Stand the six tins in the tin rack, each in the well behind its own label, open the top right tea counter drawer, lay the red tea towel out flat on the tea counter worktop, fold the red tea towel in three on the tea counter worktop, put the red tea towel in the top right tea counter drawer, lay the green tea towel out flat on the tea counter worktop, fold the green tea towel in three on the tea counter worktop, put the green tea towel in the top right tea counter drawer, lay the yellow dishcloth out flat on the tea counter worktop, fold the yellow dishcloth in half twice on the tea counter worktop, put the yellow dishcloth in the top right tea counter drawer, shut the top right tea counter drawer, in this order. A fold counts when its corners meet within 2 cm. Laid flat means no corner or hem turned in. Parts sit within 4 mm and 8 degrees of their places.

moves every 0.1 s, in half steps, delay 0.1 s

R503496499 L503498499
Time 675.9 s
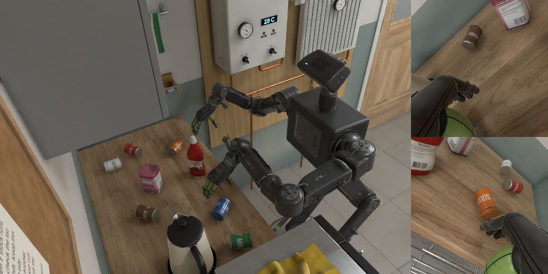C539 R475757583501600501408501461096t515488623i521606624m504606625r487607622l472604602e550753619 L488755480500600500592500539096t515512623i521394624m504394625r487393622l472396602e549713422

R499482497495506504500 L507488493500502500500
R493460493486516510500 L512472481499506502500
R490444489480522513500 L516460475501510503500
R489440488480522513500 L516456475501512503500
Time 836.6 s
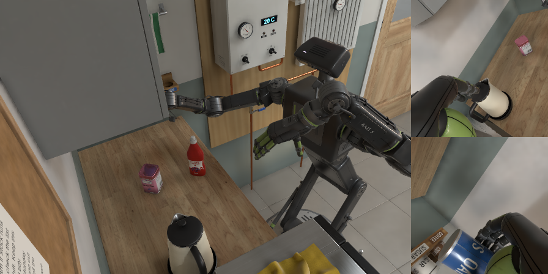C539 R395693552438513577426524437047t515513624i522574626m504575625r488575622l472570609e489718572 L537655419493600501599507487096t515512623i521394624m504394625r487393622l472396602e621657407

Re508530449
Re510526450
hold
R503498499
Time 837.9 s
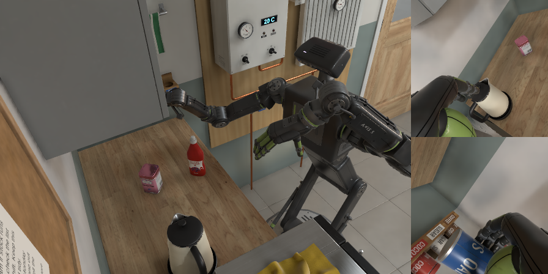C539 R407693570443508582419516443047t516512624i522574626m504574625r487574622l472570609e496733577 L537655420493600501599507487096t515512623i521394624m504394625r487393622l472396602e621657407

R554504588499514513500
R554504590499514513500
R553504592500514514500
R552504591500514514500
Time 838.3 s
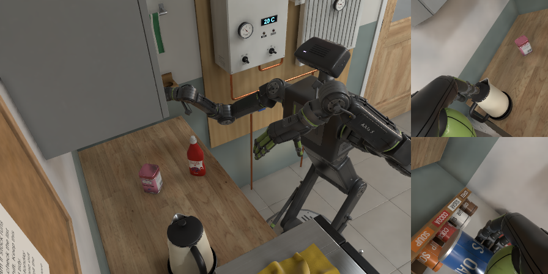C539 R419695589450503587413507450047t516512624i522574626m504574625r487574622l472570609e505740592 L537655419493600501599507487096t515512623i521394624m504394625r487393622l472396602e621657407

R551504593499512513500
R551504593499508509500
R549504592500504504500
R546504592
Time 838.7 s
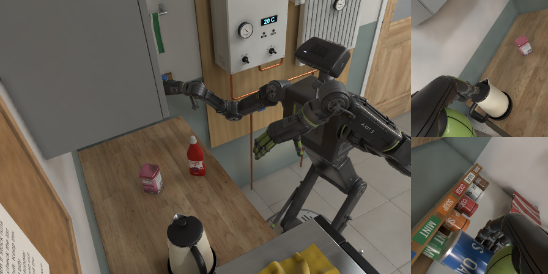C539 R429696609455500589411500455047t516512624i522574626m504574625r487574622l472570609e517745605 L537655420493600501599507487096t515512623i521394624m504394625r487393622l472396602e621657407

R540504584500502500500
R524502548
hold
hold
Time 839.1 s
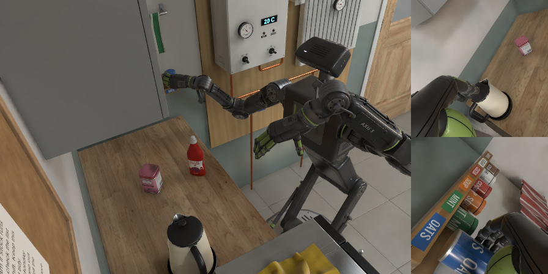C539 R434697621455500589411500455047t516512624i522574626m504574625r487574622l472570609e524748610 L537655420493600501599507487096t515512623i521394624m504394625r487393622l472396602e621657407

R502496497
hold
hold
hold
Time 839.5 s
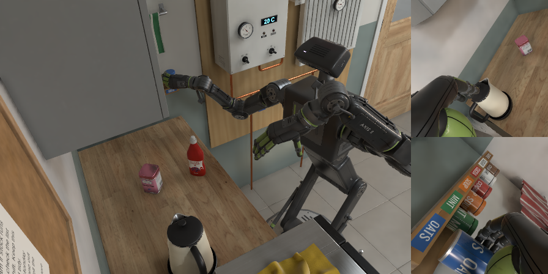C539 R434697620456500590410500456047t516512624i522574626m504574625r487574622l472570609e523747610 L536655419493600501599507487096t515512623i521394624m504394625r487393622l472396602e621657407

R504496500
hold
hold
R493498515500492500500
R483498532501482498500
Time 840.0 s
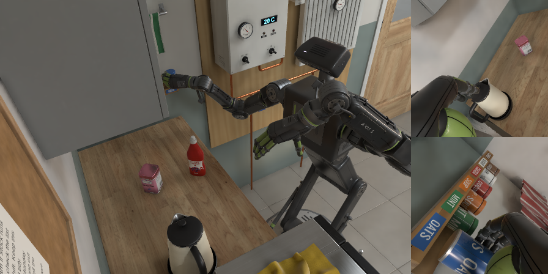C539 R434697621455500589411500455047t516512624i522574626m504574625r487574622l472570609e524747610 L536655419493600501599507487096t515512623i521394624m504394625r487393622l472396602e621657407

R480500539501480498500
R484502537503480499500
R483506534502486501500
R484508530500492500500
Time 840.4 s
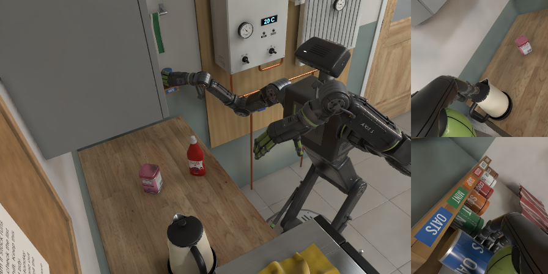C539 R429698629443500582418502443047t516512624i522574626m504574625r487574622l472570609e529746616 L537655420493600501599507487096t515512623i521394624m504394625r487393622l472396602e621657407

R489506517500496500500
hold
hold
hold
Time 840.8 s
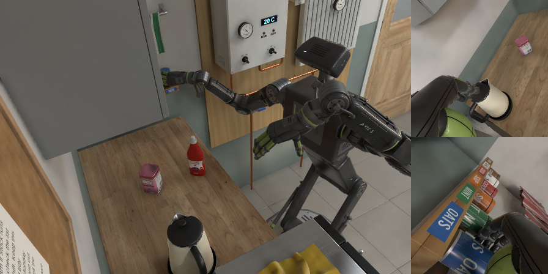C539 R426699632441500580420502441047t516512624i522574626m504574625r487574622l472570609e529745617 L536655419493600501599507487096t515512623i521394624m504394625r487393622l472396602e620657407

hold
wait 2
R501498498
hold
hold
